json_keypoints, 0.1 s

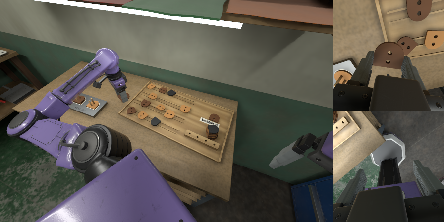R 326 -66 328, 0 0 -100, 0 -100 0, 94. L 247 595 99, 1 -1 -100, -3 -100 1, 56. Base. Head 50 51. Camera 99 59 597, 41 48 -78, 77 -64 0
{"right": {"points": [325.9, -65.9, 448.0, 325.8, -8.9, 328.0, 325.8, -122.9, 328.0]}, "left": {"points": [244.9, 596.2, 219.4, 245.7, 557.1, 99.7, 247.6, 633.0, 99.0]}, "base": [0.0, 0.0, 0.000], "head": [0.871, 0.888]}

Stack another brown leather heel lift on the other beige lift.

{"right": {"points": [326.0, -66.0, 447.8, 326.0, -9.0, 327.8, 326.0, -123.0, 327.8]}, "left": {"points": [188.1, 665.9, 218.8, 197.5, 633.9, 98.9, 180.9, 697.9, 98.7]}}
